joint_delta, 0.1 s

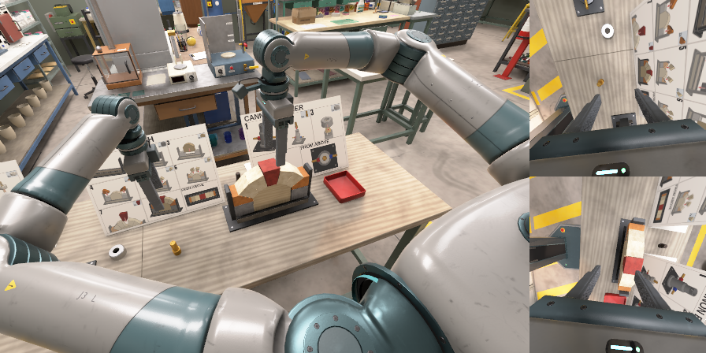R joints 105 6 -84 91 -75 97 1, 542 82 287, 1 0 -100, 100 -7 1, 80. L joints 91 58 -79 94 91 -101 -58, 616 417 198, 1 -1 -100, 100 -8 1, 80. Torso joints 729. Base. Camera 51 313 693, 68 -28 -68, -41 -91 -4

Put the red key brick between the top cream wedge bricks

R507500509539516500541500 L500500500499500500500500 B500500500
